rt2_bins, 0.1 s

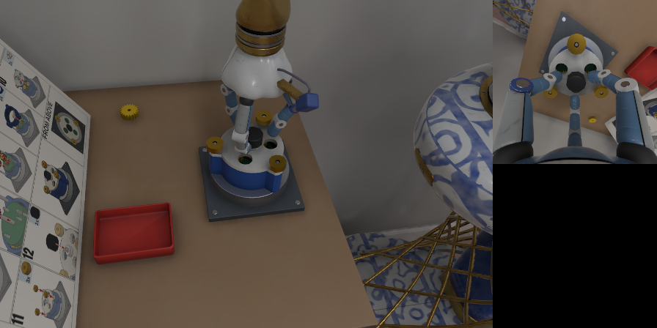R 464 -49 110, 0 0 -100, 100 3 0, 45, tips 0 -31 147, 27 15 146, -27 15 146. Base. Camera 568 404 565, -14 -64 -75, -99 16 5

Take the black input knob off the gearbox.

0 128 127 127 128 128 128 172 128 128 128 128 128 128 128 128 128 128 128 128
